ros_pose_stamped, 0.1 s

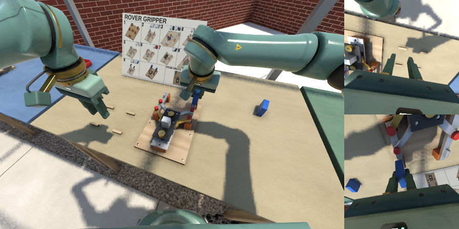R 533 -104 111, 32 -11 -94, 36 93 1, 19. L 419 207 151, 0 0 -100, 38 93 0, 33. Base. Camera 183 -2 431, 62 -1 -78, -2 -100 0
right_pose: {position: {x: 0.5330, y: -0.1035, z: 0.1106}, orientation: {x: 0.180, y: 0.968, z: -0.027, w: 0.170}}
right_gripper: {position: 0.0192}
left_pose: {position: {x: 0.4194, y: 0.2074, z: 0.1510}, orientation: {x: -0.193, y: -0.981, z: 0.000, w: 0.001}}
left_gripper: {position: 0.0329}
base: {forward: 0.0000, left: 0.0000, turn_left: 0.000}

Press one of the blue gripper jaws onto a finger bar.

right_pose: {position: {x: 0.5351, y: -0.1036, z: 0.1084}, orientation: {x: 0.180, y: 0.969, z: -0.027, w: 0.170}}
right_gripper: {position: 0.0082}
left_pose: {position: {x: 0.4197, y: 0.2074, z: 0.1509}, orientation: {x: -0.193, y: -0.981, z: 0.000, w: 0.001}}
base: {forward: 0.0001, left: 0.0001, turn_left: 0.000}
